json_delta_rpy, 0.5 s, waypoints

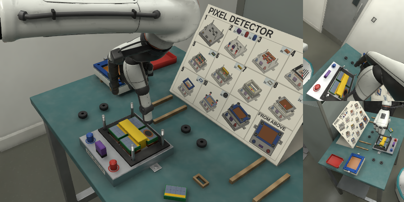R 516 -67 149, 0 0 -100, 25 97 0, 86, tips 21 -6 177, 22 140 179, 9 62 104, -14 57 93, -30 55 84. Base. Camera 68 -517 611, 61 52 -59, 64 -77 -2

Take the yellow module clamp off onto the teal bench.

{"arm": {"position": {"x": 0.2, "y": -0.1, "z": -36.8}, "rotation": {"roll": 0.0, "pitch": -0.1, "yaw": 0.0}, "grip": 0.50, "thumb": {"thumb_x": 0.1, "thumb_y": 13.8, "thumb_z": 0.9}, "index": {"index_x": 0.1, "index_y": -14.4, "index_z": 1.0}, "middle": {"middle_x": 0.0, "middle_y": 0.1, "middle_z": -3.2}, "ring": {"ring_x": 0.0, "ring_y": 0.4, "ring_z": -2.6}, "little": {"little_x": 0.0, "little_y": 1.1, "little_z": -2.6}}, "base": {"forward": 0.1, "left": 0.0, "turn_left": 0.0}}
